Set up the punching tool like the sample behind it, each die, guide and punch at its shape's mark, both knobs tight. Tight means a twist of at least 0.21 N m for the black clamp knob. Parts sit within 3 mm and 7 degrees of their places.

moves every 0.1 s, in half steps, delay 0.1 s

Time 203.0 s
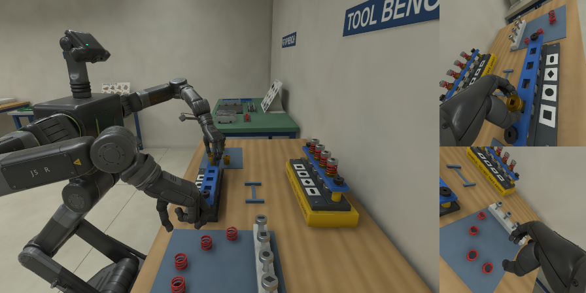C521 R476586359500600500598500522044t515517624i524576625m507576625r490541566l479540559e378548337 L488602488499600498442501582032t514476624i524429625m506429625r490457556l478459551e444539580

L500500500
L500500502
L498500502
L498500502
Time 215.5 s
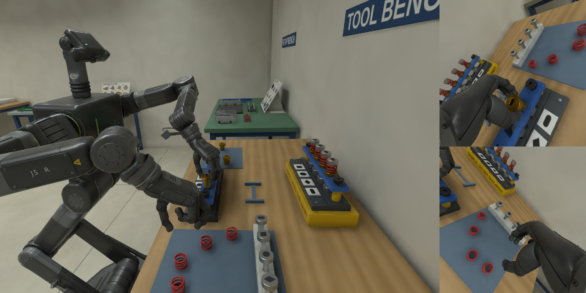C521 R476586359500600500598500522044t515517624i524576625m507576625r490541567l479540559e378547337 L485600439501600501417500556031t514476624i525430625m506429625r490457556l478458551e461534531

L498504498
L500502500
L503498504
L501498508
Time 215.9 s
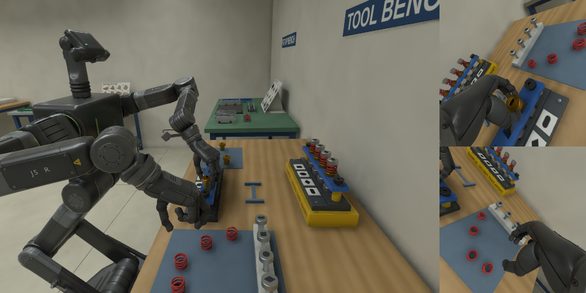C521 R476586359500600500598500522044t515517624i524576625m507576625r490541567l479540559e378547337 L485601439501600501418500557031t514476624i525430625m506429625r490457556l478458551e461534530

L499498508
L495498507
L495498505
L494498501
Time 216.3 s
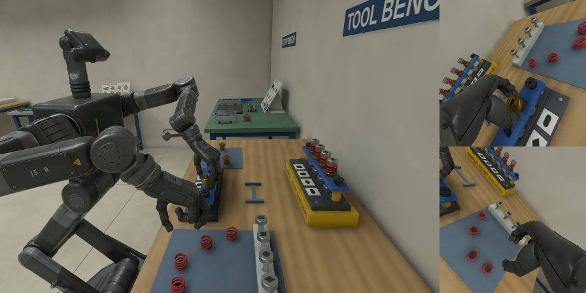C521 R476586359500600500598500522044t515517624i524576625m507576625r490541567l479540559e378547337 L485601439501600501418500557031t514476624i525430625m506429625r490457556l478458551e461535531

L494498499
L497500496
L500500498
L500502500
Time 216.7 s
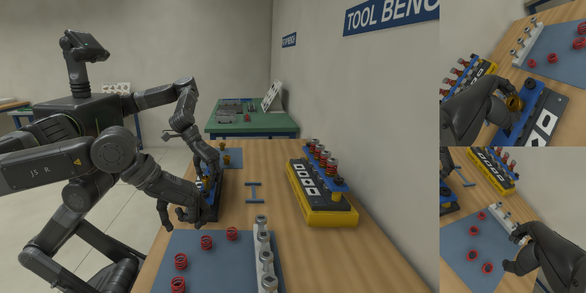C521 R476586359500600500598500522044t515517624i524576625m507576625r490541567l479540559e378547337 L485602439501600502417500556031t514476624i525430625m506429625r490457556l478458551e461535530

L501500504
L499500504
L499500504
hold
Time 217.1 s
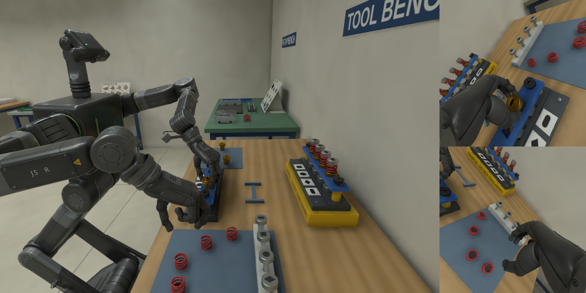C521 R476586359500600500598500522044t515517624i524576625m507576625r490541567l479540559e378547337 L485603439501600501418500557031t514476624i525430625m506429625r490457556l478458551e461536530

hold
hold
L498508502
L498518502t504473491i497514497m500514495
L498520502
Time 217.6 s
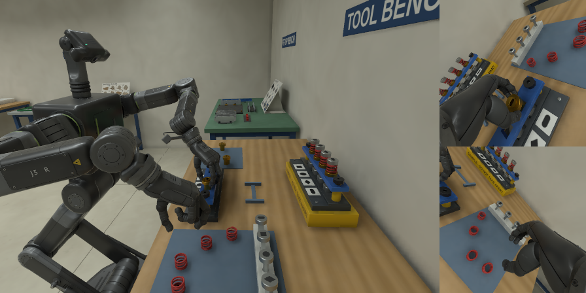C521 R476586359500600500598500522044t515517624i524576625m507576625r490541567l479540559e378547337 L485605439501600501418500557031t514476624i525430625m506429625r490457556l478458551e462537530

L498514502t503479495i498511498m500510497
L498506502t500493499i500504499m500504499
Lt499500500i501500500m500499500
Lt499500500i501498500m500498500l501500500
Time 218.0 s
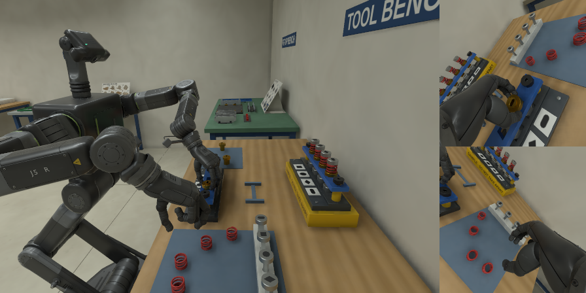C521 R476586359500600500598500522044t515517624i524576625m507576625r490540567l478540559e378547337 L485607439501600501417500556034t514478624i525429625m506429625r490457556l477458551e462538530

L498502502500500500500t499501500i500498500m500498500
Lt500501500i500497500m500498500
Lt500506500i500493500m500495500r500501501l501501501
L499502504t501509500i499493500m500494500r500501505l501501504
Lr500503506l501501504
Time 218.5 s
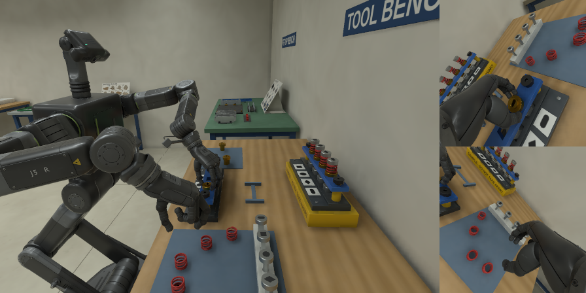C521 R476586359500600500598500522044t515517624i524576625m507576625r490540567l478540559e378547337 L485607439501600501417500556042t514482624i525425625m506424625r490457556l477458551e462538530

Lt501503500i499497500r500502506l501501504
Lr500501505l501501504
Lt500499500
Lr500500502l501501503
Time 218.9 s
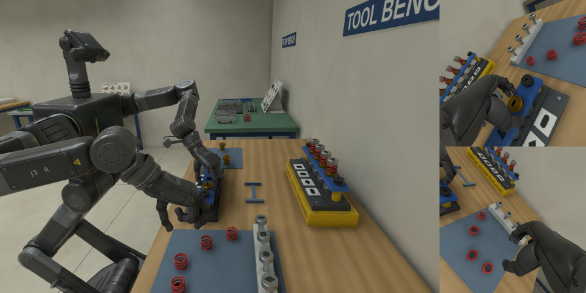C521 R476586359500600500598500522044t515517624i524576625m507576625r490540567l478540559e378547337 L485607439501600501417501556051t515487624i524420625m506421625r490460564l478460557e462538530

hold
hold
L499474504e496476499
L500448514t500501500m500499500
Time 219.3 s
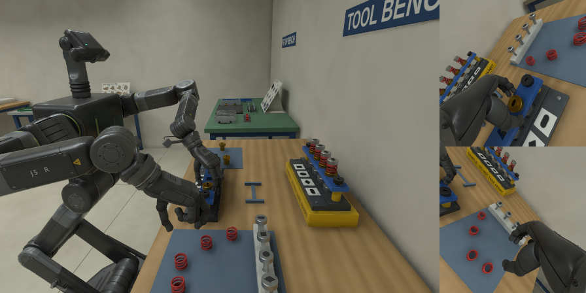C521 R476586359500600500598500522044t515517624i524576625m507576625r490540567l479540559e378547337 L485606439501600501417500556050t515486624i524420625m506421625r491460566l479461559e462537530

L504438548
L506454588
L509474616e480482608
L512492621i500499500
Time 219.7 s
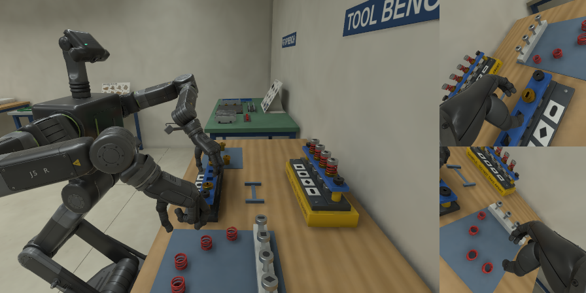C521 R476586359500600500598500522044t515517624i524576625m507576625r490541567l479540559e378548337 L486597453501600501417501556052t515487624i524420625m506420625r491460566l479461559e459531545

L510504620
L510506620
L510506620e454508607
L510504618e448504596
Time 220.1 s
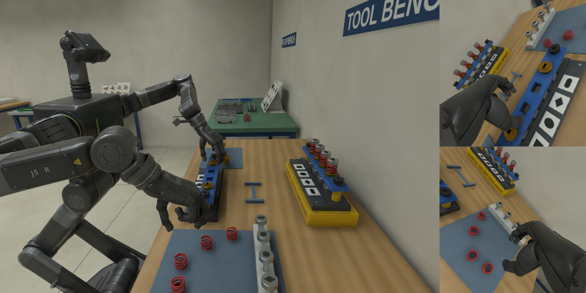C521 R476586359500600500598500522044t515517624i524576625m507576625r490541567l479540559e378548337 L489598477501600501418500557052t515487624i524419625m506420625r491460566l479461559e452533567

L510504620
L510506620
L510506622
L510506620e429518576
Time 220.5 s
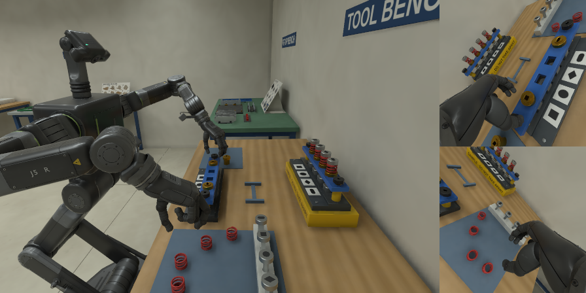C521 R476586359500600500598500522044t515517624i524576625m507576625r490541567l479540559e378548337 L491599500501600501417500557052t515487624i524419625m506420625r491460566l479461559e439537585

L510506620e425520573
L512506619e426520562
L512506621e429524554
L512506621e428524548
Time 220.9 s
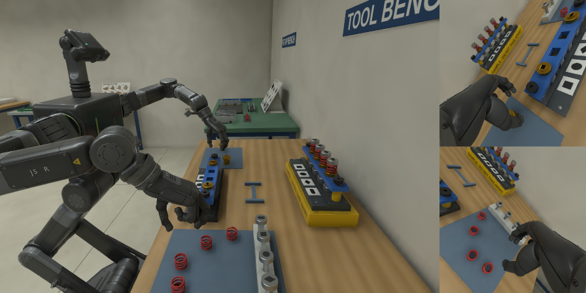C521 R476586359500600500598500522044t515517624i524576625m507576625r490541567l479540559e378548337 L493601524501600501417500556052t515487624i524419625m506420625r491460566l479461559e425541598

L512504621498500500500e431524542
L510506622e438524533
L512504621e445520526
L512506619
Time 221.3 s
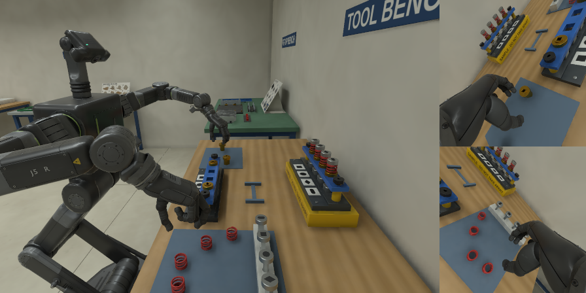C521 R476586359500600500598500522044t515517624i524576625m507576625r490541567l479540559e378548337 L496602548501600500417501556052t515487624i524419625m506420625r491460566l479461559e412545605

L512506621
L512506619
L511516616
L512526601
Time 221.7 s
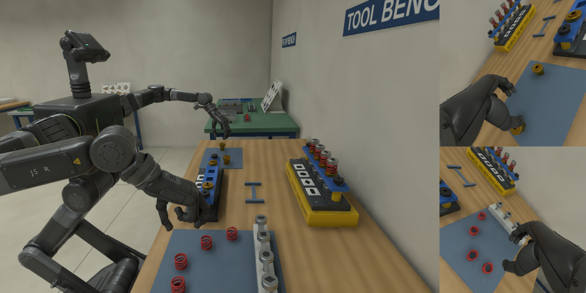C521 R476586359500600500598500522044t515517624i524576625m507576625r490541567l479540559e378548337 L498604572501600499417501556052t515487624i524419625m506420625r491460566l479461559e405549608

L507538568
L504540532
L501528508
hold
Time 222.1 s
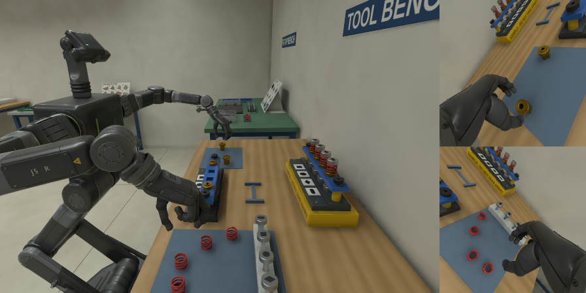C521 R476586360500600500598500522044t515517624i524576625m507576625r490541567l479540559e378548337 L499611581501600500418501557052t515487624i524419625m506420625r491460566l479461559e406550608

hold
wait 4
L500500498
hold
L500500498
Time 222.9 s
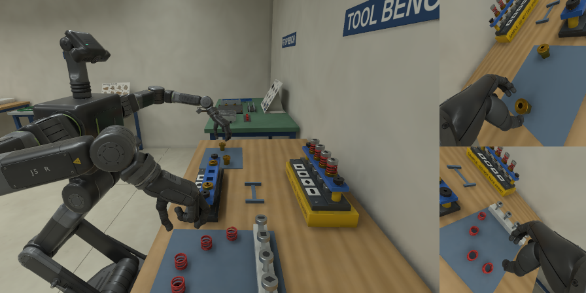C521 R476586359500600500598500522044t515517624i524576625m507576625r490541567l479540559e378548337 L499611581501600500417501556052t515487624i524419625m506420625r491460566l479461559e405550608

hold
hold
L500508500
L502518502
L500528502
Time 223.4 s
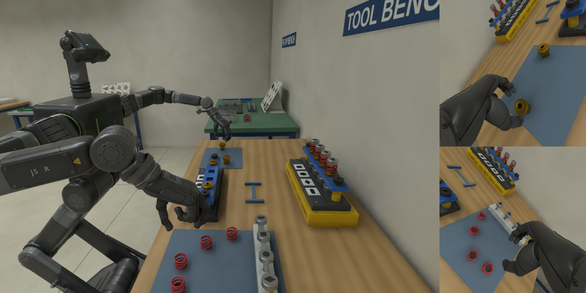C521 R476586359500600500598500522044t515517624i524576625m507576625r490541567l479540559e378548337 L499613581501600500417501556052t515487624i524419625m506420625r491460566l479461559e406551608

L500532502
L498532500
L500526500e508494499
L500516500e508494497
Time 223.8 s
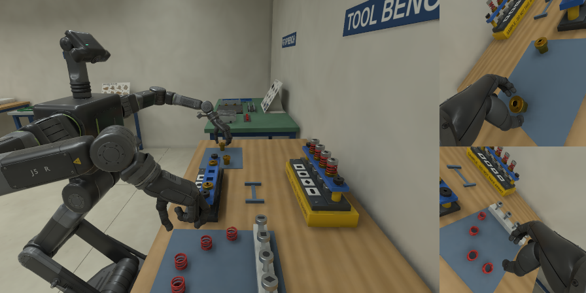C521 R476586360500600500598500522044t515517624i524576625m507576625r490541567l479540559e378548337 L499620581500600500417500556052t515487624i524419625m506420625r491460566l479461559e407551607

L502506500e504500497
Le502504500
hold
hold
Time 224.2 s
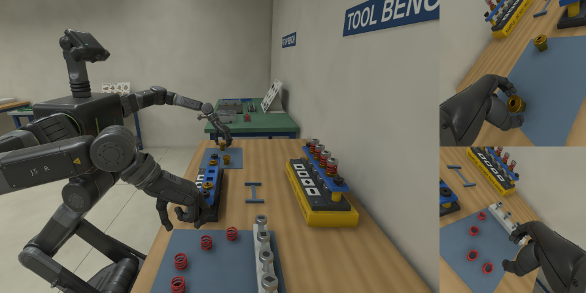C521 R476586359500600500598500522044t515517624i524576625m507576625r490541567l479540559e378547337 L499621581501600500417501556052t515487624i524419625m506420625r491460566l479461559e408551607

hold
Lt500494500i500506500m500505500
Lt500489500i500511500m500511500
Lt500488500i500512500m500512500
Lt500498500i500501500m500501500
Lt501491498i499502499m500502498r499500499l500500499
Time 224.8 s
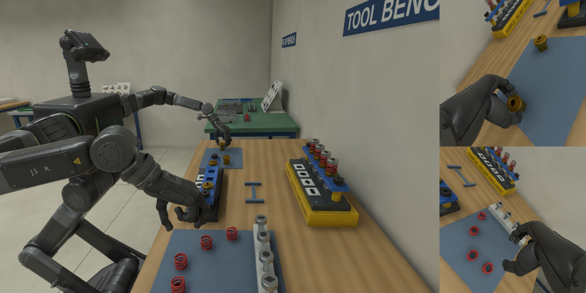C521 R476586359500600500598500522044t515517624i524576625m507576625r490541567l479540559e378547337 L499621581501600500417501556035t515479625i524429626m506429626r491460566l479461559e408551607

Lt502479495i498507498m500507497r500500497l501500497
L500500500t502474492i498512497m500511496r500500497
Lr500500497l501499497
Lt502474492i499516497m500514496r500500497
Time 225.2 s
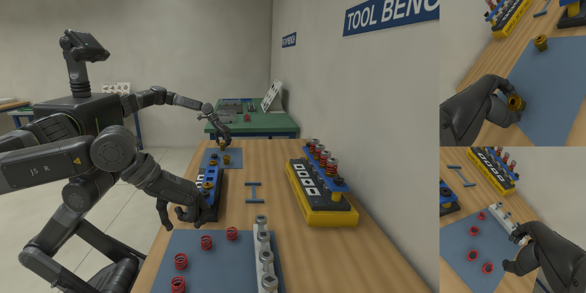C521 R476586360500600500598500522044t515517624i524576625m507576625r490541567l479540559e378547337 L499621581501600500417501556033t515476624i523428625m506429625r490460563l479461557e408551607

Lr500500497l500500498
L500498500r500500497l500500498
L498496500i498515496l500500498
L498486500r500499498l500499498
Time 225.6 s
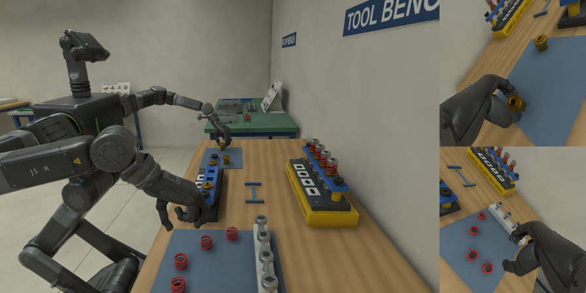C521 R476586359500600500598500522044t515517624i524576625m507576625r490541567l479540559e378547337 L500621581501600500417501556032t515476624i524429625m506430625r490460559l479460554e408551607

L500470500
L502458500
L500452500r499499499l500499499
L498462500
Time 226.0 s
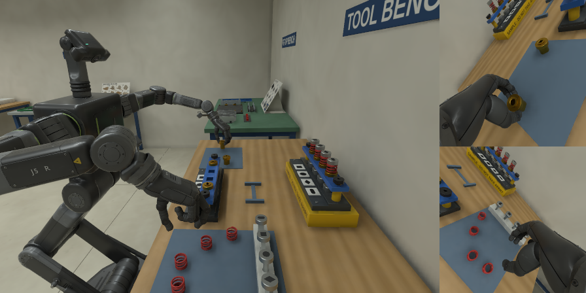C521 R476586360500600500598500522044t515517624i524576625m507576625r490541567l479540559e378547337 L499616581501600500418501557032t515476624i524429625m506430625r490459558l479459552e406550608

L498476500
Lr500499499l500500499
L500496498
hold
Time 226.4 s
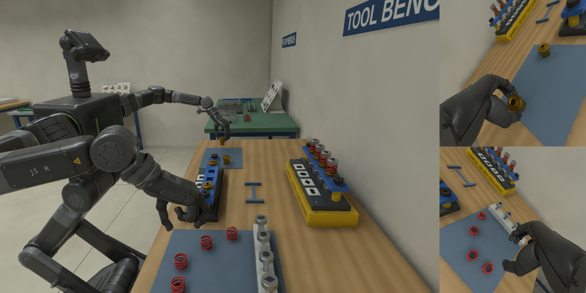C521 R476586360500600500598500522044t515517624i524576625m507576625r490541567l479540559e378547337 L499612581501600500417501556032t515476624i524429625m506430625r490458556l478458551e406550608

L499496494
L497490474
L495480446500502500500
L491472418500504500500
L490468398500504500500
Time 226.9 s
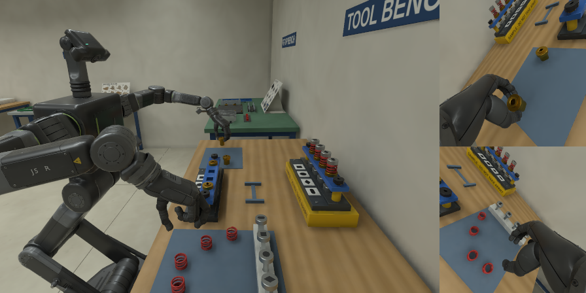C521 R476586360500600500598500522044t515517624i524576625m507576625r490541567l479540559e378547337 L499610574501600500418501557032t515476624i524429625m506430625r490458556l478458551e406549608

Re500502500 L489468388500506500500e523482491
L489466386500506500500e533478490
L487466389500508500500e536478483
L485468391498508500500e538478481
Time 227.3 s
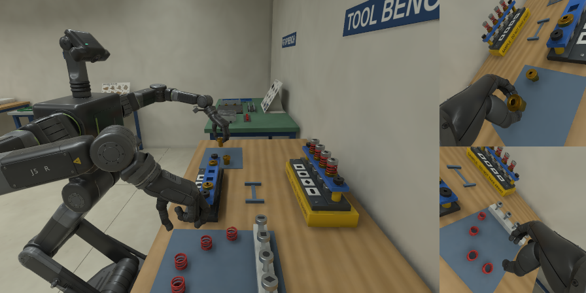C521 R476586359500600500598500522044t515517624i524576625m507576625r490541567l479540559e378548337 L497604553501600500420500560032t515476624i524429625m506430625r490458556l478458551e412546605

L485466389498508500500e547476476
L485466389500508500500e551472471
L487464387500510500500e558470464
L487468389498510500500e557468460
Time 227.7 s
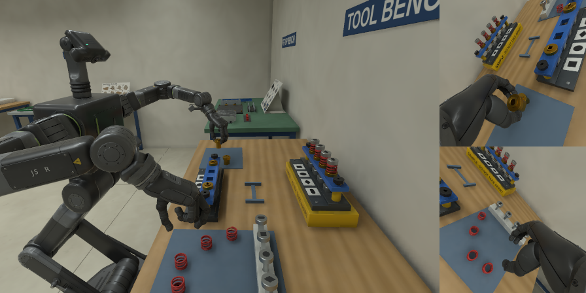C521 R476586359500600500598500522044t515517624i524576625m507576625r490541567l479540559e378548337 L494598530501600500424500565032t515476624i524429625m506430625r490458556l478458551e422540600

L489466390498508498500
L487470389498508500500
L488468393500508500500
L485468391498508500500e558464436
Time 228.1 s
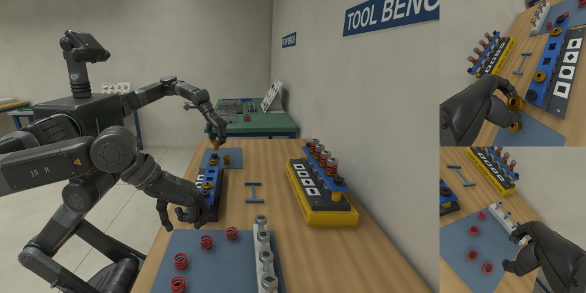C521 R476586359500600500598500522044t515517624i524576625m507576625r490541567l479540559e378548337 L492592508500600499428501569032t515476624i524429625m506430625r490458556l478458551e434534590

L485466391498508498500e553460432
L486468393500508498500
L488476393500508498500
L488494397498506500500
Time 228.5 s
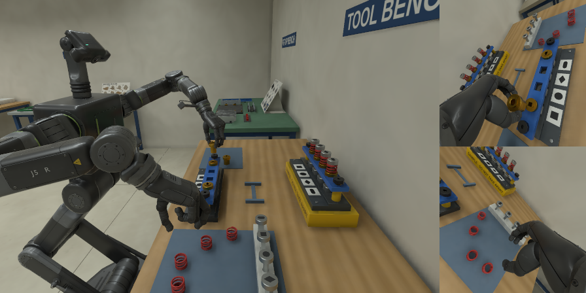C521 R476586359500600500598500522044t515517624i524576625m507576625r490541567l479540559e378548337 L489586486501600499432501573032t515476624i524429625m506430625r490458556l478458551e445527575

L490528423498504500500e540500436
L492560455498504500500e530516456
L494566485
L496548499
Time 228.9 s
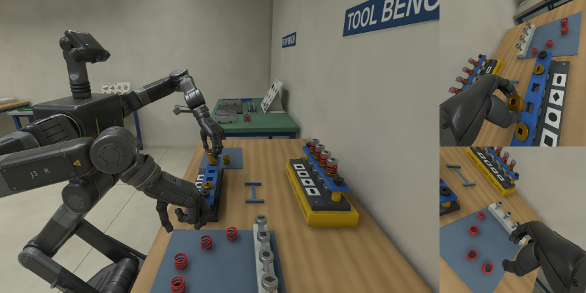C521 R476586359500600500598500522044t515517624i524576625m507576625r490541567l479540559e378548337 L488594472500600499434501575032t515476624i524429625m506430625r490458556l478458551e451530566

L499524504
hold
hold
hold
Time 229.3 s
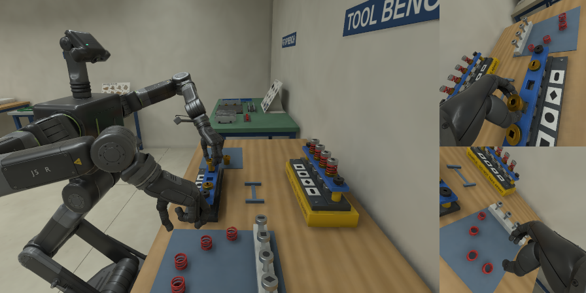C521 R476586359500600500598500522044t515517624i524576625m507576625r490541567l479540559e378548337 L488599472501600498434502575032t515476624i524429625m506430625r490458556l478458551e452532565

hold
hold
L497496504
L497496506
hold
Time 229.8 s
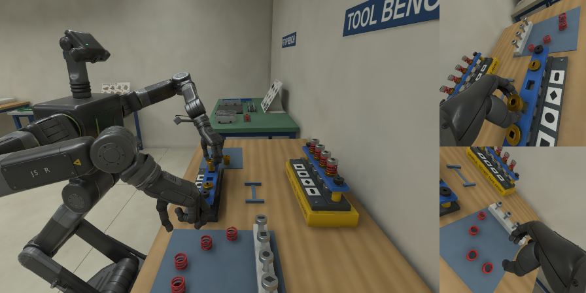C521 R476586359500600500598500522044t515517624i524576625m507576625r490541567l479540559e378548337 L488599472501600498434502575032t515476624i524429625m506430625r490458556l478458551e452532566

hold
hold
L498498502502502500500
L498500502
L498502502500502500500
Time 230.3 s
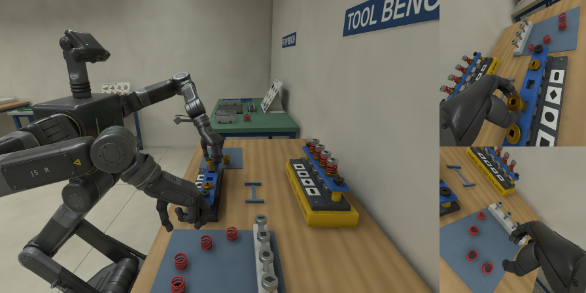C521 R476586359500600500598500522044t515517624i524576625m507576625r490541567l479540559e378548337 L488599473501600499435501576032t515476624i524429625m506430625r490458556l478458551e452532566

L498504502
L498504500
L498504498
L500502500
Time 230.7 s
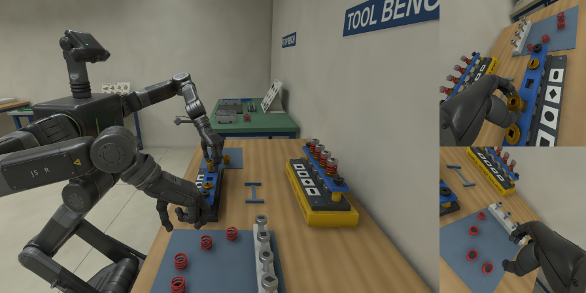C521 R476586359500600500598500522044t515517624i524576625m507576625r490541567l479540559e378548337 L488600472501600499435501576032t515476624i524429625m506430625r490458556l478458551e452533565

L503500504
L503498508
L499498508
L497498506
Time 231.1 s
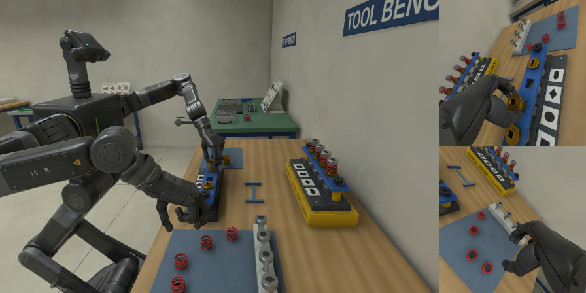C521 R476586359500600500598500522044t515517624i524576625m507576625r490541567l479540559e378548337 L488601472500600499435501576032t515476624i524429625m506430625r490458556l478458551e452533566

L495500505
L494500501
L494500499
L496500499
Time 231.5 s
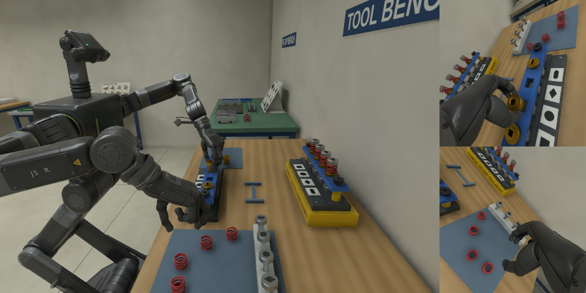C521 R476586359500600500598500522044t515517624i524576625m507576625r490541567l479540559e378548337 L488601473501600499435501576032t515476624i524429625m506430625r490458556l478458551e452533566

L500500498t503473492i498516496m500512497r500499500
L500500500
L501500504
L499500504
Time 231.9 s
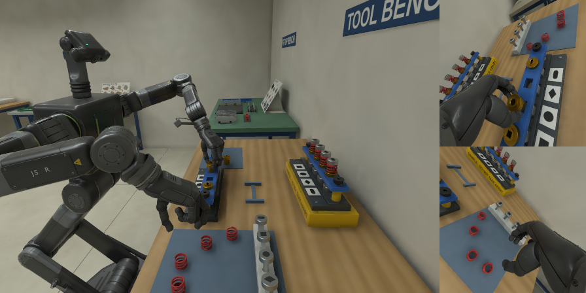C521 R476586359500600500598500522044t515517624i524576625m507576625r490541567l479540559e378548337 L488602472500600499435501576032t515477624i524429625m506430626r490457556l478458551e453534566

L499500504t503475492i498515496m500511496
hold
Lt503476493i498514496
Lm499510496
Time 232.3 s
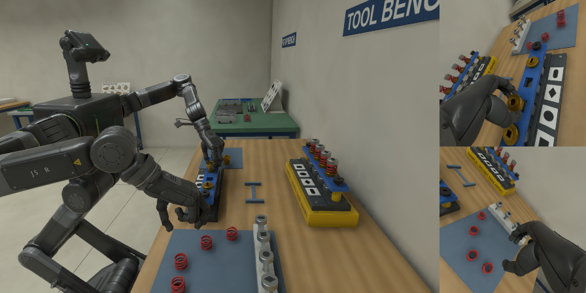C521 R476586359500600500598500522044t515517624i524576625m507576625r490541567l479540559e378548337 L488602472501600499435501576032t515477624i525429625m506430626r490457556l478458551e453534566

hold
hold
hold
Lt503474492i497515496
